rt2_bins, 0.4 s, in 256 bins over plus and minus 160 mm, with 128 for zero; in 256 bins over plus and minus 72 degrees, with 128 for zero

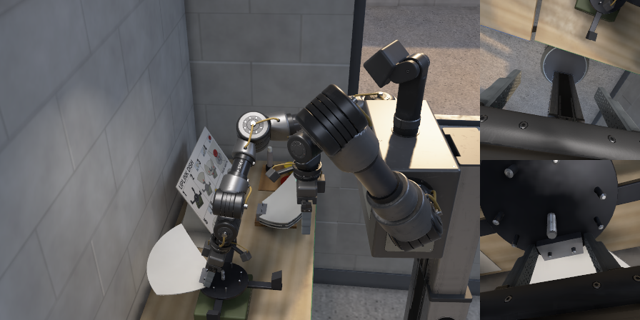R 575 -8 129, 31 -2 -95, 8 100 0, 70. L 298 125 470, 0 0 -100, 0 -100 0, 110. Base. Camera 361 1243 1351, 7 -84 -54, -100 -6 -3

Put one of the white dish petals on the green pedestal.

0 128 128 137 128 128 128 73 128 128 128 128 128 128 0 128 128 128
